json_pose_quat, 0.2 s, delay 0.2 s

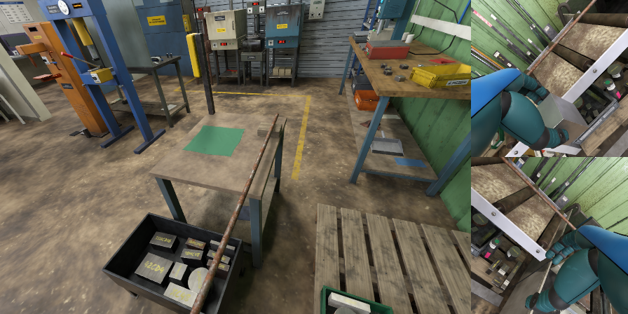R 446 -223 1022, 0 0 -100, 100 9 0, 65, tips 15 6 125, 22 87 125, 4 87 125. L 444 187 1025, 0 0 -100, -100 0 0, 44, tips 15 -19 124, 21 -78 125, 5 -79 125. Base. Camera 1132 1160 1364, -40 69 -61, 89 44 -8
{"right": {"position": [0.446, -0.223, 1.022], "rotation": [0.000, -0.674, -0.739, -0.001], "gripper": 0.065, "thumb": [0.015, 0.006, 0.125], "index": [0.022, 0.087, 0.125], "middle": [0.004, 0.087, 0.125]}, "left": {"position": [0.444, 0.187, 1.025], "rotation": [0.002, -0.708, 0.707, 0.001], "gripper": 0.044, "thumb": [0.015, -0.019, 0.124], "index": [0.021, -0.078, 0.125], "middle": [0.005, -0.079, 0.125]}, "base": [0.000, 0.000, 0.000]}

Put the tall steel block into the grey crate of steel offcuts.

{"right": {"position": [0.447, -0.217, 1.023], "rotation": [-0.001, -0.674, -0.739, 0.002], "gripper": 0.066, "thumb": [0.015, 0.007, 0.125], "index": [0.021, 0.087, 0.125]}, "left": {"position": [0.445, 0.193, 1.027], "rotation": [0.001, -0.708, 0.706, -0.001], "gripper": 0.029, "thumb": [0.017, -0.047, 0.116], "index": [0.020, -0.059, 0.121], "middle": [0.005, -0.068, 0.122]}, "base": [0.052, 0.089, -0.157]}
